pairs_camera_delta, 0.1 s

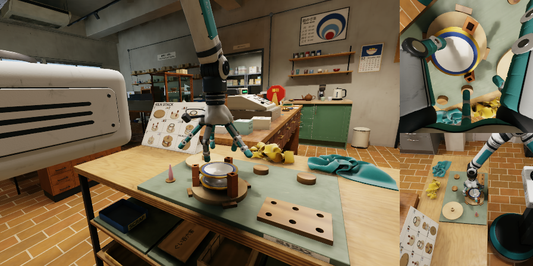R 54 58 595, 5 98 22, 48 -21 85, 115, tips 0 -66 146, 113 -37 129, 39 53 146, -38 53 146, -113 -36 129. Base. Camera 325, -4 -97 -22

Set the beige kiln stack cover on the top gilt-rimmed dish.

position x=-5 y=-6 z=+28 rotation rx=+0.2 ry=-4.5 rz=-0.9 grip=-17 thumb thumb_x=+0 thumb_y=+5 thumb_z=+0 index index_x=+0 index_y=+0 index_z=+0 middle middle_x=-7 middle_y=-9 middle_z=+0 ring ring_x=+7 ring_y=-9 ring_z=+0 little little_x=+0 little_y=+0 little_z=+0 | base forward=+0 left=+0 turn_left=+0.0
